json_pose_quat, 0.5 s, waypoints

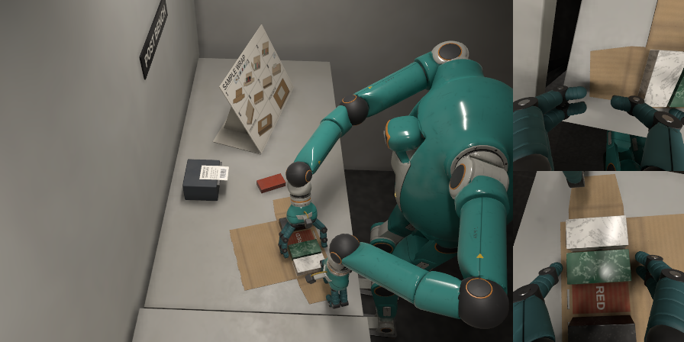R 387 271 23, -19 43 -88, 92 40 -1, 107, tips 0 -62 146, 12 60 147, -12 64 146. L 307 401 33, 3 -6 -100, 41 -91 7, 30, tips 0 24 129, 12 -23 130, -12 -23 130. Base. Camera 421 989 1141, 11 -66 -74, -99 -17 1
{"right": {"position": [0.387, 0.271, 0.023], "rotation": [0.203, -0.533, -0.811, -0.130], "gripper": 0.107, "thumb": [0.000, -0.062, 0.146], "index": [0.012, 0.060, 0.147], "middle": [-0.012, 0.064, 0.146]}, "left": {"position": [0.307, 0.401, 0.033], "rotation": [0.034, 0.977, 0.209, 0.006], "gripper": 0.030, "thumb": [0.000, 0.024, 0.129], "index": [0.012, -0.023, 0.130], "middle": [-0.012, -0.023, 0.130]}, "base": [0.000, 0.000, 0.000]}

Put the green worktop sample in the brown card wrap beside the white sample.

{"right": {"position": [0.387, 0.270, 0.035], "rotation": [0.204, -0.533, -0.811, -0.129], "gripper": 0.112, "thumb": [0.000, -0.065, 0.146], "index": [0.012, 0.064, 0.147]}, "left": {"position": [0.307, 0.402, 0.033], "rotation": [0.034, 0.977, 0.210, 0.007], "thumb": [0.000, 0.025, 0.129]}}
